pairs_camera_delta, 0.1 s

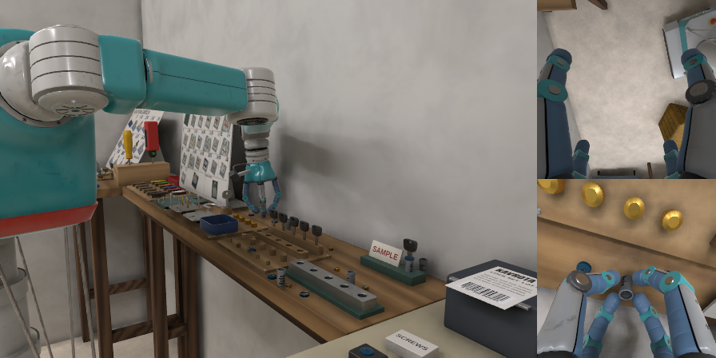R -13 75 1136, 10 97 22, -5 -22 97, 22, tips 0 -18 124, 18 0 123, 0 18 123, -18 0 123. L -712 -166 1263, 0 98 18, 96 5 -26, 126, tips 0 73 123, 73 0 123, 0 -73 123, -73 0 123. Base. Camera 294, 0 -98 -18

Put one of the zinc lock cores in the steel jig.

R: position x=+0 y=+0 z=+0 grip=-11 thumb thumb_x=+0 thumb_y=+5 thumb_z=+0 index index_x=-5 index_y=+0 index_z=+0 middle middle_x=+0 middle_y=-5 middle_z=+0 ring ring_x=+4 ring_y=+0 ring_z=+0 | L: thumb thumb_x=+0 thumb_y=+0 thumb_z=+0 index index_x=+0 index_y=+0 index_z=-1 | base forward=+0 left=+0 turn_left=+0.0
